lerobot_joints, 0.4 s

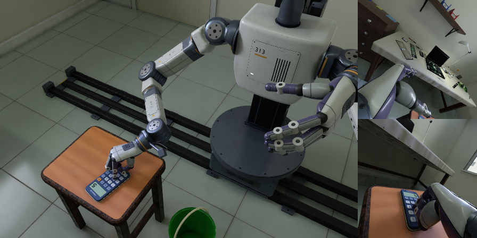R joints 26 45 -44 105 -16 -72 93, 623 -331 471, 53 -13 -84, 66 -57 50, 0, tips 21 44 80, 17 47 124, 6 44 74, -10 40 66, -22 38 59. L joints 80 27 -21 101 57 -87 100, 602 111 995, 31 -91 -29, -93 -36 12, 96, tips 15 12 123, 21 -106 124, 4 -106 125, -13 -107 122, -28 -104 102. Torso joints 295. Camera 1008 166 1362, -60 -36 -72, -52 86 0
{"right_j1.pos": 26.3, "right_j2.pos": 45.4, "right_j3.pos": -44.1, "right_j4.pos": 105.0, "right_j5.pos": -16.2, "right_j6.pos": -72.3, "right_j7.pos": 93.1, "right_grip.pos": 0, "right_thumb_x.pos": 21.2, "right_thumb_y.pos": 44.1, "right_thumb_z.pos": 80.4, "right_index_x.pos": 17.3, "right_index_y.pos": 46.9, "right_index_z.pos": 124.2, "right_middle_x.pos": 6.3, "right_middle_y.pos": 43.6, "right_middle_z.pos": 74.4, "right_ring_x.pos": -9.8, "right_ring_y.pos": 40.1, "right_ring_z.pos": 66.0, "right_little_x.pos": -22.4, "right_little_y.pos": 38.3, "right_little_z.pos": 59.5, "left_j1.pos": 79.9, "left_j2.pos": 26.8, "left_j3.pos": -20.7, "left_j4.pos": 100.7, "left_j5.pos": 57.0, "left_j6.pos": -87.3, "left_j7.pos": 100.0, "left_grip.pos": 100, "left_thumb_x.pos": 15.0, "left_thumb_y.pos": 12.0, "left_thumb_z.pos": 123.1, "left_index_x.pos": 21.1, "left_index_y.pos": -105.6, "left_index_z.pos": 124.2, "left_middle_x.pos": 4.0, "left_middle_y.pos": -106.2, "left_middle_z.pos": 125.3, "left_ring_x.pos": -12.6, "left_ring_y.pos": -106.9, "left_ring_z.pos": 121.5, "left_little_x.pos": -28.2, "left_little_y.pos": -104.4, "left_little_z.pos": 102.2, "t1.pos": 295.0}

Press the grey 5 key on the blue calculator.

{"right_j1.pos": 27.4, "right_j2.pos": 46.2, "right_j3.pos": -43.0, "right_j4.pos": 107.6, "right_j5.pos": -13.7, "right_j6.pos": -74.4, "right_j7.pos": 90.7, "right_grip.pos": 0, "right_thumb_x.pos": 21.4, "right_thumb_y.pos": 44.7, "right_thumb_z.pos": 80.9, "right_index_x.pos": 16.3, "right_index_y.pos": 49.8, "right_index_z.pos": 125.1, "right_middle_x.pos": 6.3, "right_middle_y.pos": 43.4, "right_middle_z.pos": 74.6, "right_ring_x.pos": -9.9, "right_ring_y.pos": 40.1, "right_ring_z.pos": 65.9, "right_little_x.pos": -22.4, "right_little_y.pos": 38.4, "right_little_z.pos": 59.4, "left_j1.pos": 79.9, "left_j2.pos": 26.8, "left_j3.pos": -20.7, "left_j4.pos": 100.7, "left_j5.pos": 57.0, "left_j6.pos": -87.3, "left_j7.pos": 100.0, "left_grip.pos": 100, "left_thumb_x.pos": 15.0, "left_thumb_y.pos": 12.0, "left_thumb_z.pos": 123.1, "left_index_x.pos": 21.1, "left_index_y.pos": -105.6, "left_index_z.pos": 124.2, "left_middle_x.pos": 4.0, "left_middle_y.pos": -106.2, "left_middle_z.pos": 125.3, "left_ring_x.pos": -12.6, "left_ring_y.pos": -106.9, "left_ring_z.pos": 121.5, "left_little_x.pos": -28.2, "left_little_y.pos": -104.4, "left_little_z.pos": 102.2, "t1.pos": 294.9}
